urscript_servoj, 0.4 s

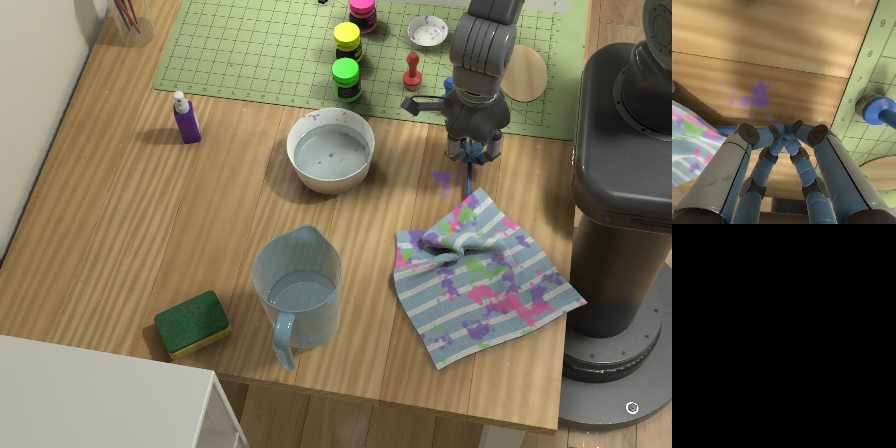R joints 59 57 84 143 107 -61 24, 299 90 27, 0 0 -100, -60 -80 0, 1, tips 0 -8 146, 8 0 146, 0 9 146, -9 0 147. Camera 278 918 1226, 15 -48 -86, -98 -19 -6
servoj([1.0302, 0.9989, 1.4596, 2.4916, 1.8674, -1.0612, 0.4216])
rq_move(254)
set_thumb([0.000, -0.008, 0.146])
set_index([0.008, 0.000, 0.146])
set_middle([0.000, 0.009, 0.146])
set_ring([-0.009, 0.000, 0.147])

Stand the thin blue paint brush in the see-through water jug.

servoj([1.1023, 0.9980, 1.4688, 2.4999, 1.8699, -1.0653, 0.3606])
rq_move(255)
set_thumb([0.000, -0.001, 0.142])
set_index([-0.004, 0.000, 0.140])
set_middle([0.000, -0.003, 0.140])
set_ring([0.003, 0.000, 0.140])
